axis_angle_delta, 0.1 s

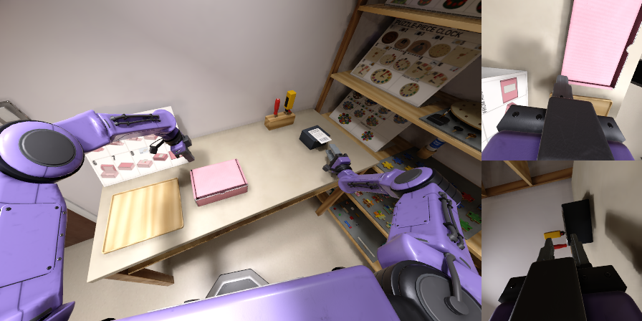R 628 -584 82, 99 -11 1, 1 0 -100, 35. L 625 127 151, 3 -24 -97, -99 -14 0, 0. Base. Camera 126 -14 694, 63 -11 -77, -17 -99 0

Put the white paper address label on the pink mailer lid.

right position: 0.4 -0.1 -0.1
left position: 0.0 0.0 0.0; gripper: 0.1
base: 0.0 0.0 0.0
